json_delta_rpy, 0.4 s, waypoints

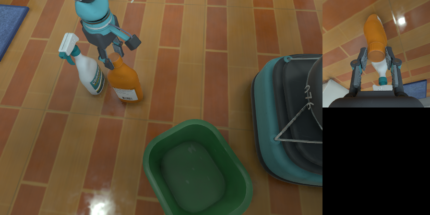R 724 -71 252, 2 0 -100, 42 91 1, 38. Camera 538 256 711, 7 -37 -92, -99 -9 -4

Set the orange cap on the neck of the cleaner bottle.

{"arm": {"position": {"x": -3.5, "y": 0.2, "z": -10.2}, "rotation": {"roll": 0.1, "pitch": 0.7, "yaw": -52.0}, "grip": 0.29}}
